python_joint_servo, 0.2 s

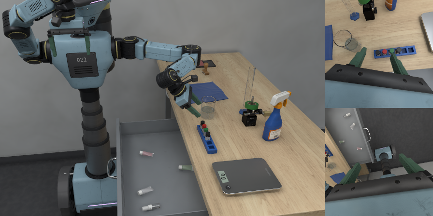R joints 129 -1 -86 52 -59 115 -119, 422 12 572, 0 0 -100, 0 -100 0, 110. L joints 87 69 -86 107 54 -115 -82, 415 510 284, 0 67 -74, 93 -26 -24, 69. Torso joints 288. Camera 1503 196 951, -85 12 -51, 14 99 0
right.servo_j([2.244, -0.010, -1.504, 0.906, -1.036, 2.005, -2.082])
right.gripper.move(0.110)
left.servo_j([1.513, 1.206, -1.502, 1.866, 0.935, -2.012, -1.423])
left.gripper.move(0.069)
torso.move(0.288)

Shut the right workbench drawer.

right.servo_j([2.252, -0.015, -1.513, 0.892, -1.028, 2.008, -2.091])
left.servo_j([1.688, 1.092, -1.747, 1.919, 1.033, -2.009, -1.365])
left.gripper.move(0.067)
torso.move(0.285)
